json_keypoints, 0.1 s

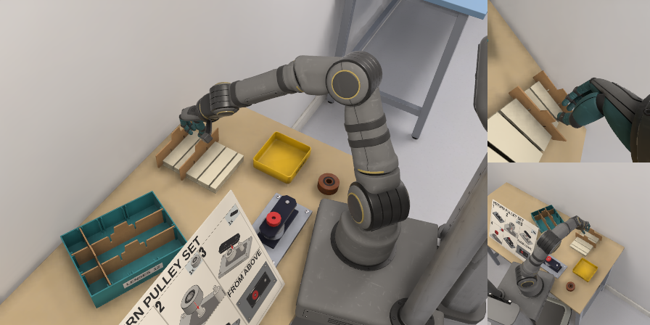R 529 -187 989, -5 -17 -98, 96 -27 0, 14, tips 12 26 104, 17 53 105, 3 52 105. Base. Camera 170 670 1981, 16 -62 -77, -96 -27 1
{"arm": {"points": [534.4, -167.0, 1107.2, 512.6, -182.6, 989.1, 545.0, -191.6, 989.1], "thumb": [12.3, 26.3, 104.3], "index": [17.3, 52.5, 105.2], "middle": [2.9, 52.5, 105.3]}, "base": [0.0, 0.0, 0.000]}

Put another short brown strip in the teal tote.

{"arm": {"points": [531.9, -174.2, 1078.3, 509.9, -189.8, 960.1, 542.3, -199.6, 960.2], "thumb": [12.3, 25.8, 104.5], "index": [17.7, 52.8, 105.3]}, "base": [0.2, 0.0, 0.000]}
